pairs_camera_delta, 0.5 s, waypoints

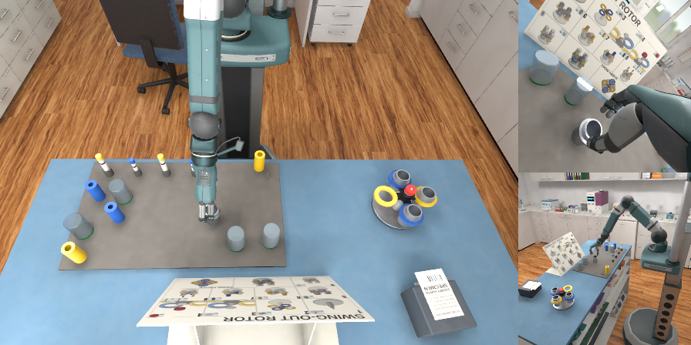R -133 92 851, -4 56 83, -8 82 -56, 51, tips 15 14 125, 22 80 126, 4 80 125. Base. Camera 862, 4 -56 -83

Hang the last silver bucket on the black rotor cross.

position x=-1 y=+15 z=+23 grip=+1 thumb thumb_x=+0 thumb_y=+0 thumb_z=+0 index index_x=+0 index_y=+0 index_z=+0 middle middle_x=+0 middle_y=+0 middle_z=+0 | base forward=+0 left=+0 turn_left=+0.0
